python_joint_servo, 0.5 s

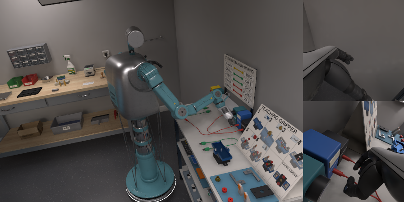R joints 20 29 -3 86 -4 -94 113, 471 -498 67, 37 2 -93, -33 -93 -15, 11, tips 17 28 106, 18 66 107, 6 44 74. L joints -28 51 35 134 57 -54 67, 399 361 263, 39 -60 -70, -84 -54 0, 96, tips 15 12 123, 21 -106 124, 4 -106 125. Torso joints 420. Base. Camera -475 -1414 933, 35 82 -45, 88 -45 -13
right.servo_j([0.343, 0.513, -0.047, 1.503, -0.066, -1.649, 1.970])
right.gripper.move(0.011)
right.move_thumb(0.017, 0.028, 0.106)
right.move_index(0.018, 0.066, 0.107)
right.move_middle(0.006, 0.044, 0.074)
left.servo_j([-0.496, 0.890, 0.609, 2.334, 0.994, -0.937, 1.169])
left.gripper.move(0.096)
left.move_thumb(0.015, 0.012, 0.123)
left.move_index(0.021, -0.106, 0.124)
left.move_middle(0.004, -0.106, 0.125)
torso.move(0.420)
base.move(0.000, 0.000, 0.000)

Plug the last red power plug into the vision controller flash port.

right.servo_j([0.210, 0.542, -0.030, 1.665, -0.012, -1.594, 1.903])
right.gripper.move(0.012)
right.move_middle(0.006, 0.043, 0.074)
